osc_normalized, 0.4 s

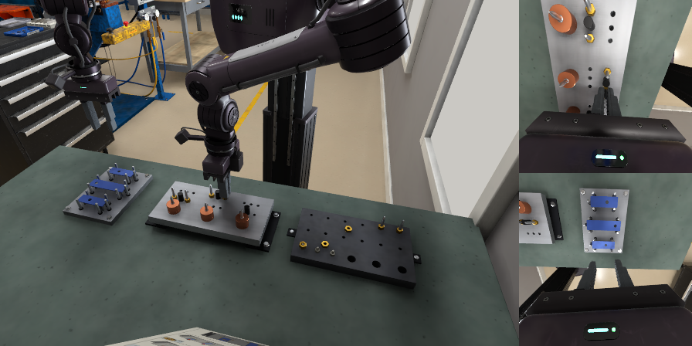R 403 -284 183, 0 0 -100, 34 -94 0, 34. L 360 42 67, 0 0 -100, -97 -23 0, 5. Base. Camera 824 395 571, -69 -38 -61, -49 87 0

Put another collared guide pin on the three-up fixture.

[-0.002, 0.001, 0.001, 0.000, 0.000, 0.000, 0.38, 0.004, -0.005, -0.040, 0.000, 0.000, 0.000, 1.00, 0.000, 0.000, 0.000]
